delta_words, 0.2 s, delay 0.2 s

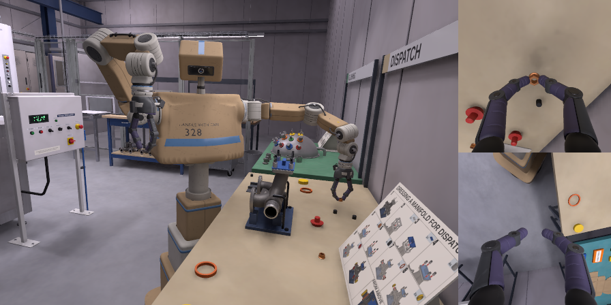R -252 170 819, 0 100 0, 84 0 -54, 24, tips 0 -20 145, 0 20 146. L 536 464 1205, 0 100 0, 98 0 19, 12, tips 0 14 146, 0 -15 147. Base. Camera 523, 1 22 98, 100 -4 0

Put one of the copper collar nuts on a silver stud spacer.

R right 0 tipaway 0 open 1t500500500i500500500 L left 53 up 76 near 35 tipaway 1 ccw 18 close 12t500494497i500509496 B500500500
